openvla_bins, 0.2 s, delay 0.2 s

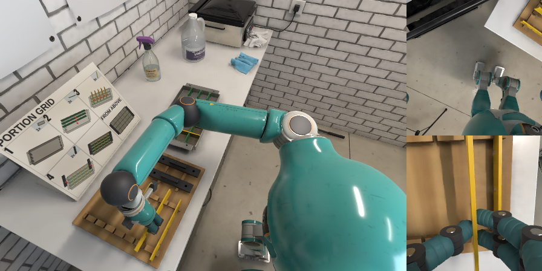R -157 260 613, 7 64 76, 92 26 -31, 0, tips 0 -8 145, 12 7 146, -12 7 146. L -48 269 264, -2 62 78, -9 -78 62, 126, tips 0 75 145, 12 -74 147, -12 -74 147. Base. Camera 730, 2 -62 -79

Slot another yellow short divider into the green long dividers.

132 105 137 128 133 135 1 128 128 128 128 128 128 128 128 128 128 128 128 128 128 128 255 128 128 128 128 128 128 128 128 128 128 128 128
